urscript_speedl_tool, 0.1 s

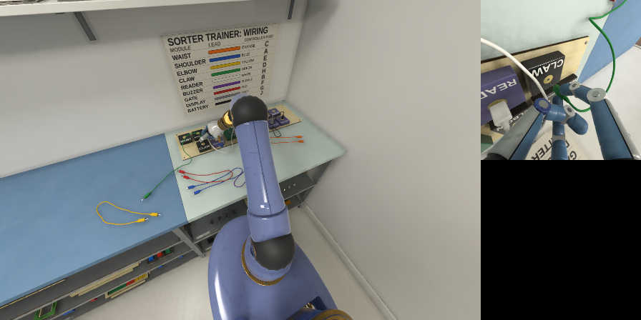R -203 588 638, -75 66 8, -66 -75 4, 17, tips 0 27 99, 11 0 143, -12 1 143. Base. Camera 654, 0 77 64, 100 0 0

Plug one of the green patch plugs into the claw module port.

speedl(in_tool([0.000, -0.019, 0.011, 0.00, 0.00, 0.00]), a=5)
rq_move(250)
set_thumb([0.000, 0.000, 0.000])
set_index([0.000, 0.000, 0.000])
set_middle([0.000, 0.000, 0.000])
set_base([0.000, 0.000, 0.00])
